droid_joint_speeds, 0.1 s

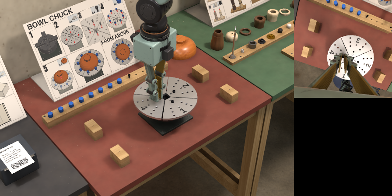R joints -35 35 118 0 27 -166, 572 384 128, 0 0 -100, 37 -93 0, 8. Torso joints 155. Camera -531 977 1192, 67 -34 -65, -47 -88 -3

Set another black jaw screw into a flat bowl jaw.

[0.00, 0.00, 0.00, 0.00, 0.00, 0.00, 1.00, 0.000]
